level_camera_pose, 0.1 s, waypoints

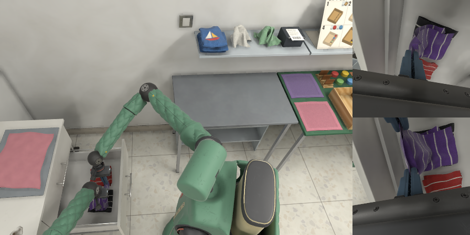R -396 1554 670, 16 94 -30, -99 14 -8, 2. L -390 1553 578, 13 97 19, -99 15 -8, 3. Base. Camera 2120, 2 79 61, 100 -3 0
R401889417516594470401514492002 L402888394513597519401515492003 B500500500

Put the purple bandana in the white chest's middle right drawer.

R405894418523593470403522492001 L407894395520596519403522492006 B500500501
